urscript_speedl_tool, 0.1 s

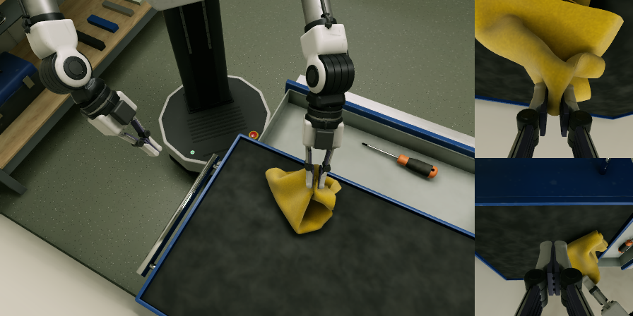R -210 649 383, 51 83 -24, 43 0 90, 0. L 124 691 324, -6 83 -56, 99 0 -10, 10. Camera 1766, -5 88 48, 100 5 0

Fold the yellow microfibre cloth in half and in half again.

speedl(in_tool([0.000, 0.000, 0.000, 0.00, 0.00, 0.00]), a=5) # right
rq_move(255) # right
speedl(in_tool([-0.040, -0.076, -0.069, 0.06, -0.06, 0.14]), a=5) # left
rq_move(239) # left
